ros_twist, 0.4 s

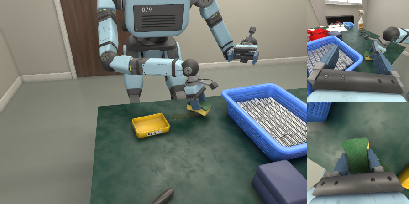R 658 91 58, 26 27 -93, 72 -69 0, 49. L 583 295 234, 77 -63 -7, -64 -76 -13, 94. Camera 1394 -244 604, -81 14 -57, 16 99 1

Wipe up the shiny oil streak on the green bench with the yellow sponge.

right_twist: {linear: {x: 0.000, y: 0.000, z: -0.042}, angular: {x: 0.00, y: 0.00, z: 0.00}}
right_gripper: {position: 0.047}
left_twist: {linear: {x: 0.000, y: 0.000, z: 0.000}, angular: {x: 0.00, y: 0.00, z: 0.00}}
left_gripper: {position: 0.094}
